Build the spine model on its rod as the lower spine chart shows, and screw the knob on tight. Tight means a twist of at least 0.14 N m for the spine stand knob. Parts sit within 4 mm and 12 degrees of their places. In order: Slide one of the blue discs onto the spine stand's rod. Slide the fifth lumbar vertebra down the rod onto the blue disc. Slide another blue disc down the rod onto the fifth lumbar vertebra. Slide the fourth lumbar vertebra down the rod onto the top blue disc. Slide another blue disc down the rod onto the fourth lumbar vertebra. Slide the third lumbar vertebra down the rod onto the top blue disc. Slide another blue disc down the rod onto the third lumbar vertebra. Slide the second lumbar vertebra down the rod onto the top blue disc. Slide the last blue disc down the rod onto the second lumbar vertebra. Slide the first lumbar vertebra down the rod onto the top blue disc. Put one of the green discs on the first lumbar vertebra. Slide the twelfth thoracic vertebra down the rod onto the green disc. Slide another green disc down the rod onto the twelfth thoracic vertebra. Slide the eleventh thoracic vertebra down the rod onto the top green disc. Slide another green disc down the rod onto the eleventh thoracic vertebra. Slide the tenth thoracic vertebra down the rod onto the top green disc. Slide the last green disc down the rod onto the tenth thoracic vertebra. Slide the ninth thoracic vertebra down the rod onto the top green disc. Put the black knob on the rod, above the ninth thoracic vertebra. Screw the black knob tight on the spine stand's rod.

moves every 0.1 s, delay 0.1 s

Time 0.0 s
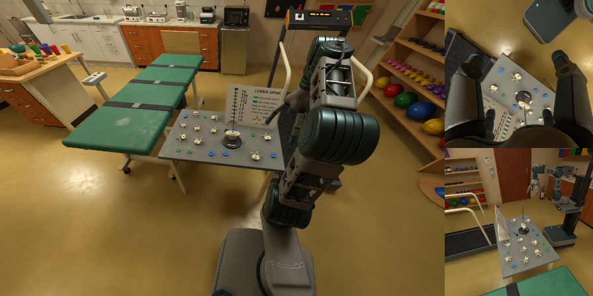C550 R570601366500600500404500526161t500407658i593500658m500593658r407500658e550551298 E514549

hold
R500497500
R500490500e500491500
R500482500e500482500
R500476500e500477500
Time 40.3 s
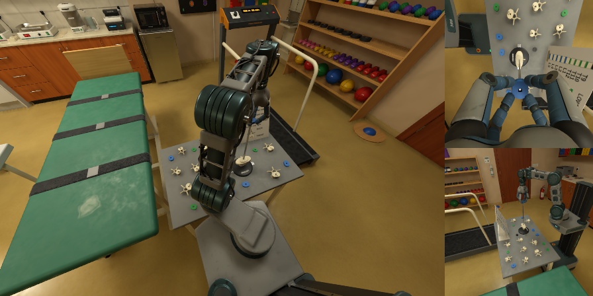C552 R532611377500600500540500592035t500476658i528500658m500530657r475500657e500551313 E478552

R500503499t501511495i479501491m504480491r516501493
R501505499t501511495i479501491m504480491r516501493
R501505500t501511495i480501491m504480491r515501493
R500505500t501511495i480501491m504480491r515501493
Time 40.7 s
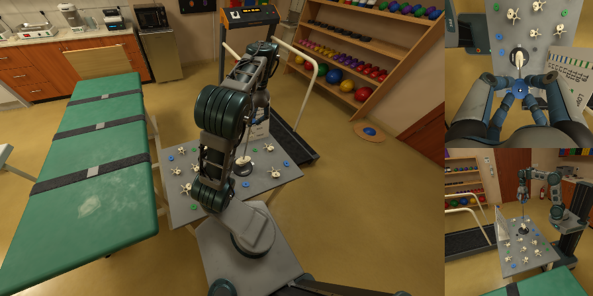C552 R533613377500600500540500592035t500477658i528500658m500530657r475500657e500551313 E478552

R500505500t501511495i480501491m504480491r515501493
R501504500t501511495i480501491m504480491r515501493
R501503500t501511496i480501491m504480491r515501493
R501503500t501511496i480501491m504480491r515501493
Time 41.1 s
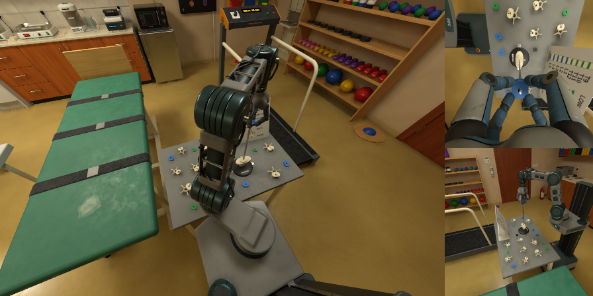C552 R533615377500600500540500592035t500477658i528500658m500530657r475500657e500552313 E478552

R501503500t501511496i480501491m504480491r515501493
R501503500t501511495i480501491m504480491r515501493
Rt501511495i480501491m504480491r515501493
R501502501t501511495i480501491m504480491r515501493
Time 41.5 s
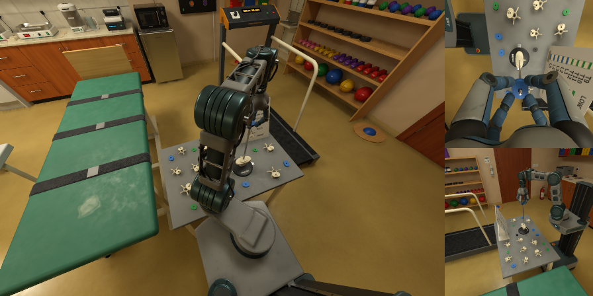C552 R533616377500600500540500592035t500477658i528500658m500530657r475500657e500552313 E478552

Rt501511495i480501491m504480491r515501493
Rt501511495i480501491m504480491r515501493
Rt501511495i480501491m504480491r515501493
Rt501511495i480501491m504480491r515501493
Rt501511496i480501491m504480491r515501494
Rt501511496i480501491m504480491r515501494
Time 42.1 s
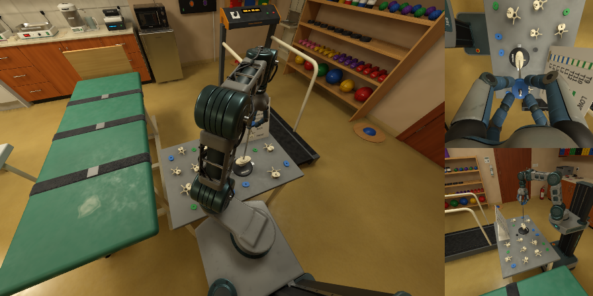C552 R533616377500600500540500592035t500476658i528500658m500530657r475500657e500552313 E478552

R501501500t501511496i480501491m504480491r515501494
R501504500t501511495i480501491m504480491r515501493
R500508500t501511495i480501491m504480491r515501493
R500512500t501511495i480501491m504480491r515501493
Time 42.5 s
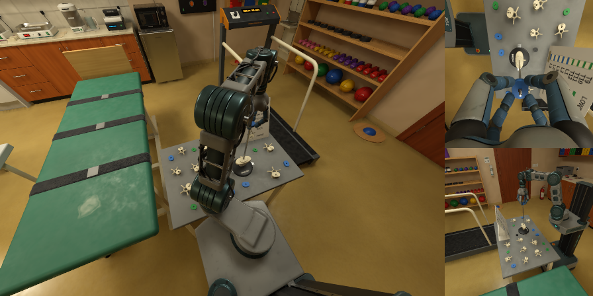C552 R533617377500600500540500592035t500476658i528500658m500530657r475500657e500552313 E478552

R500515500t501511495i480501491m504480491r515501493
R500517500t501511495i480501491m504480491r515501493
R500518500t501511496i480501491m504480491
R500518500t501511496i480501491m504480491r515501493
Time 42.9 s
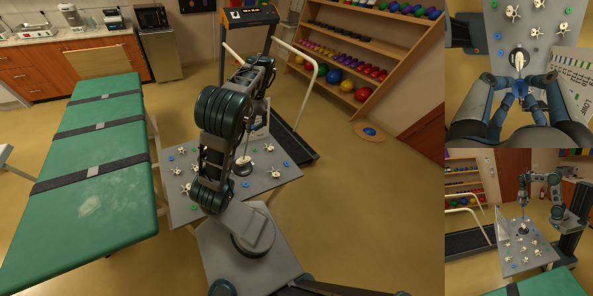C552 R532625377500600500540500592035t500477658i528500658m500530657r475500657e500552313 E478552

R500517500t501511496i480501491m504480491
R501516500t501511495i479501491m504480491r515501493
R501513500t501511495i479501490m504480490r515501493
R500508500t501511495i480501491m504480491r515501493
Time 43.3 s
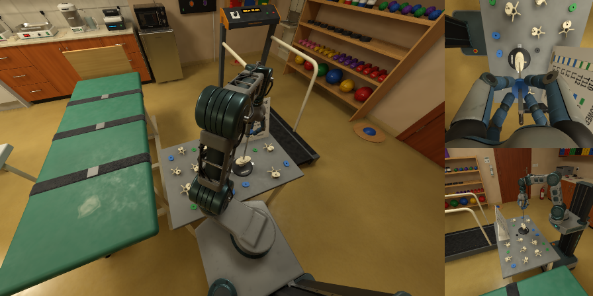C552 R533631377500600500540500592035t500477658i528500658m500530657r475500657e500552314 E478552

R500504500t501511495i480501491m504480491r515501493
Rt501511495i480501491m504480491r515501493
Rt501511495i480501491m504480491r515501493
Rt501511496i480501491m504480491
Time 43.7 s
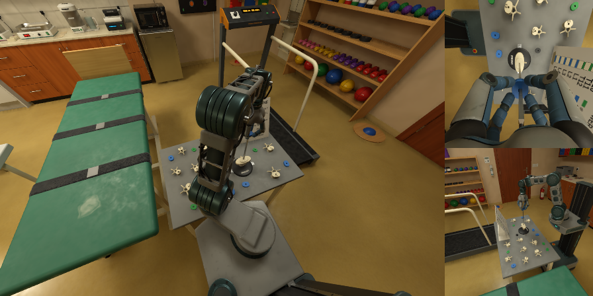C552 R533633377500600500540500592035t500477658i528500658m500530657r475500657e500553314 E478552

Rt501511496i480501491m504480491
Rt501510496i486501495m503480492r509501496
Rt501499501i497501500m504491498r499501501
Rt501480505i535500506m503516506r467501507
Rt500447504i565500499m501542505r424500496
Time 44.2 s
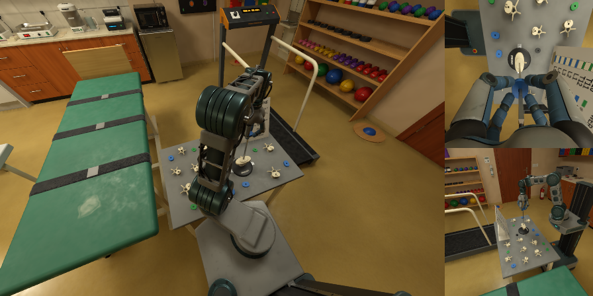C552 R533632377500600500540500592052t500465662i543500662m500535660r459500662e500553314 E478552

Rt500439499i588500481m500553503r416500486
Rt500459496i560500482m500544497
Rt500477494m500528495
Rt500490497i513500491m500517495r486500490
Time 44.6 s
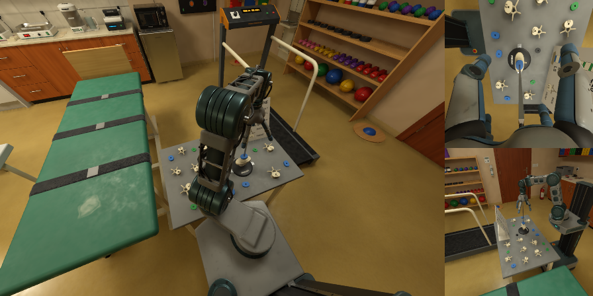C552 R533632377500600500540500592153t500413660i613500647m500584660r388500648e500553314 E478552

Ri508500494m500509497r490500492
Ri506500495r492500493
R501498500t500508499i506500495m500493499r494500495
R501493500t500512500m500489500
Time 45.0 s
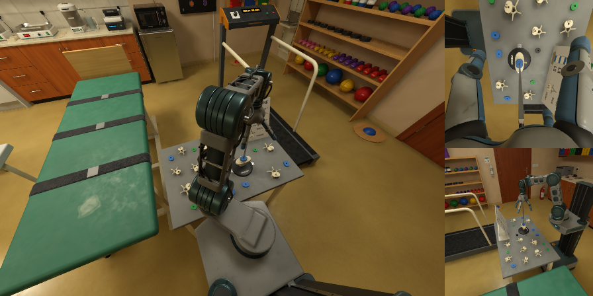C552 R533632377500600500540500592161t500409658i621500641m500591658r378500640e500553314 E478552

R500487500t500511500m500489500
R500479500t500511500m500489500
R501471500500499500500t500511500m500489500
R502464499500498500500t500511500m500490500
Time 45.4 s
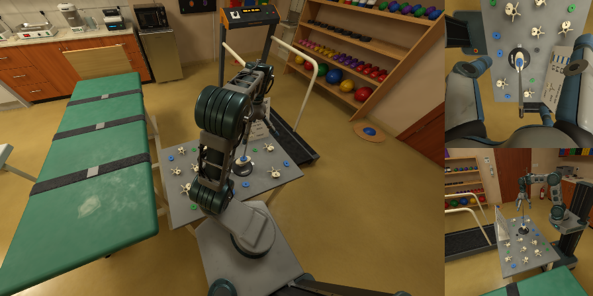C552 R533624377500600500540500592133t500425658i624500638m500577658r376500638e500552313 E478552

R503462498500496500500t500511500m500490500
R506461498499490500500t500511500m500489500
R510462498499484500500t500511500m500490500
R516463499499482500500t500511500m500489500
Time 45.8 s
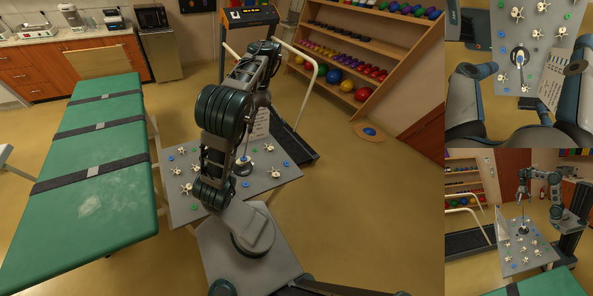C552 R535607376500600500527500596108t500438658i624500638m500565658r376500638e501551313 E478552

R522467497500481500500t500511500m500489500
R530478495500481500500t500511500m500489500
R535489493499482501500t500505500m500489500
R538498491499482500500t500504499m500495499
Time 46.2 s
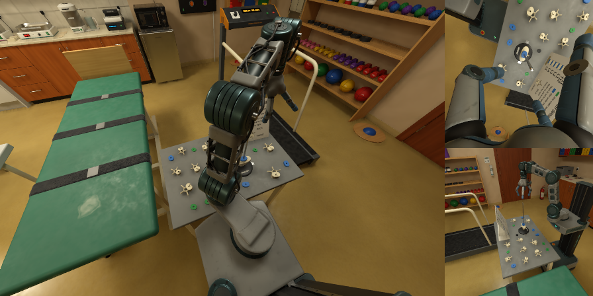C552 R547597374500600500500500600083t500451658i624500638m500552658r376500638e507551317 E478552

R539505490500482500500e514504508
R537511489500482500500t500506499i499500501m500494499r501500501
R535517490500482500500t500501500i500500499m500498500r500500499
R535522491500482499500t500504500i499500501m500491499r501500501
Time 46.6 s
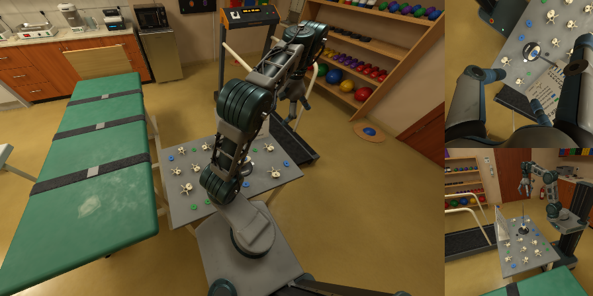C552 R562601370499600500474500596073t500455657i623500639m500547657r377500639e513552320 E478552

R532526490500481499500t500498500i501500499m500501500r499500499
R526529489500481499500m500501500
R523532491500482500500
R520535493500482500500
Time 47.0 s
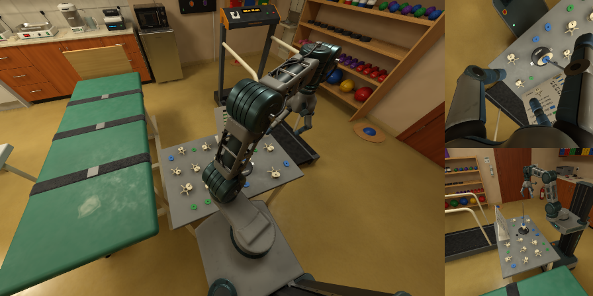C552 R574614365499600500448500586075t500453657i624500638m500546657r376500638e518553321 E478552

R516538494500482499500
R513539495500482499500
R510539495500482499500
R508539496500482499500
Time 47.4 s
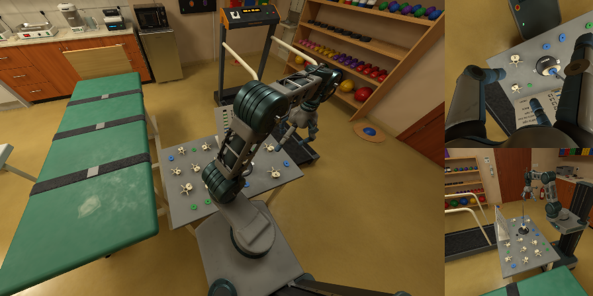C552 R580630363499600500427500569075t500453657i624500638m500547657r375500638e522555322 E478552

R505539496500482499500
R504540497500482499500
R504541498500482499500
R504541498500482499500
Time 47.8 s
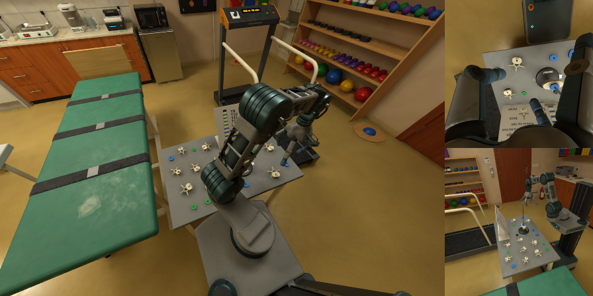C552 R582647362500600500412500547075t500453657i624500638m500547657r375500638e526558324 E478552

R504541499500482500500
R503540499500482500500
R503540499501482499500
R501540499501482499500e511516506
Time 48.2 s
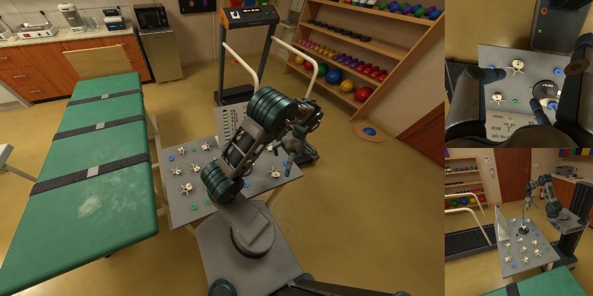C552 R583664361500600500402500522075t500453657i624500638m500547657r375500638e532562327 E478552

R501539500500482500500
R501539501500482500500
R502540501500484499500
R501541499501488499500
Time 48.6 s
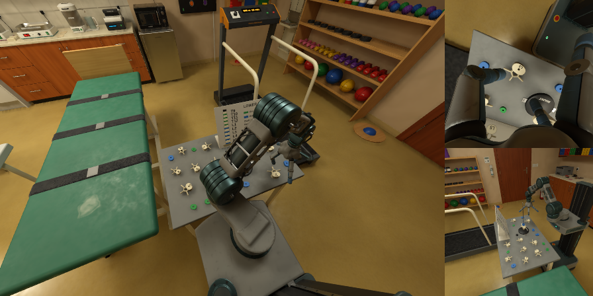C552 R584681361499600499400499496075t500453657i624500638m500547657r375500638e538569331 E478552

R500539499501493499500
R501534499500497499500
R500527499
R500517499
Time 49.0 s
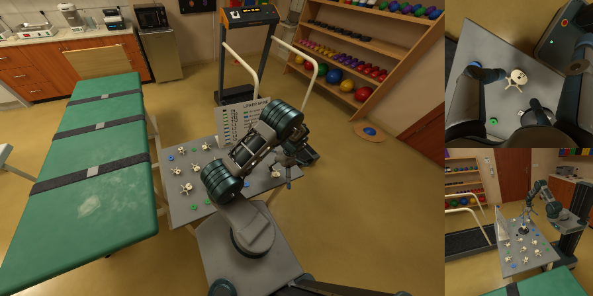C552 R584696361500600499401500489075t500453657i624500638m500547657r375500638e543577335 E478552

R500509499
R500504500
hold
hold
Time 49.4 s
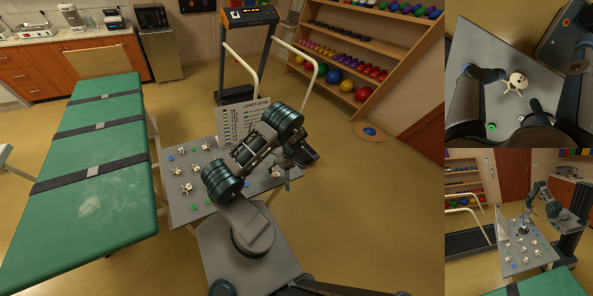C552 R584698361500600500401500489075t500453657i624500638m500547657r375500638e544578335 E478552

hold
R500502499
R500506499
R500511500
R500515501
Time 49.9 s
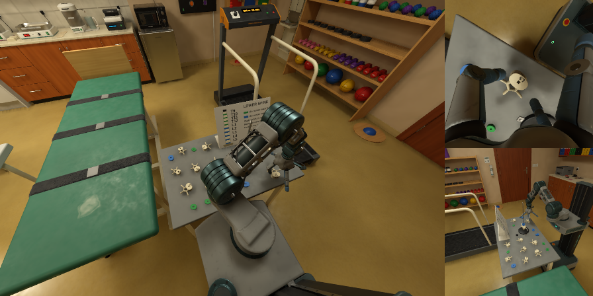C552 R584700361500600500401500489075t500453657i624500638m500547657r375500638e545579336 E478552

R500518500
R500519500500499500500e505514503
R500517500
R499515499
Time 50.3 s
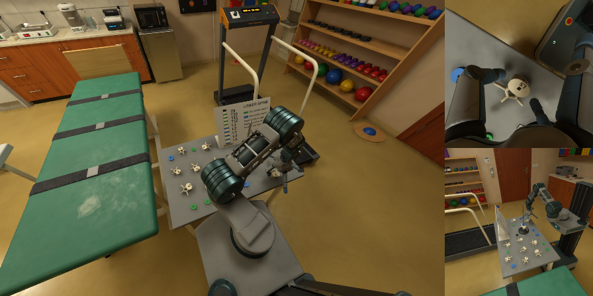C552 R584708361500600499401500488075t500453657i624500638m500547657r375500638e548585338 E478552

R500510499
R500506500
hold
hold
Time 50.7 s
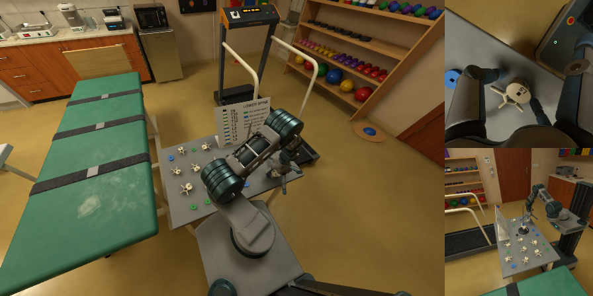C552 R584711361500600500401500489075t500453657i624500638m500547657r375500638e549587338 E478552

hold
Rt500504500m500496500
hold
Rt500504500m500496500
Rt500504500m500496500
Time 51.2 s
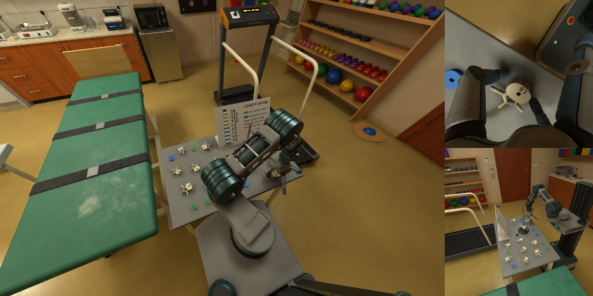C552 R584711361500600500401500489068t500457657i624500638m500543657r375500638e549587338 E478552

Rt500504500m500496500
Rt500504500m500496500
Rt500504500m500496500
Rt500504500m500496500
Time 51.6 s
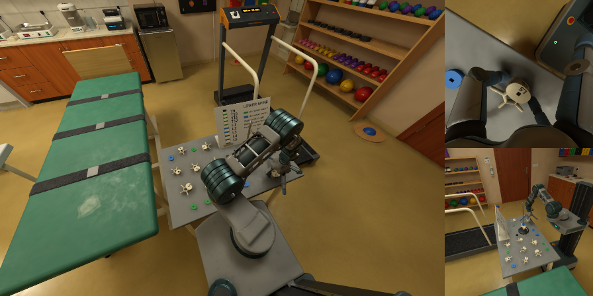C552 R584711361500600500401500489059t500462657i624500638m500539657r375500638e549587338 E478552

Rt500504501m500496501
Rt500504501m500496501
Rt500504500m500496500
Rt500506500m500494500
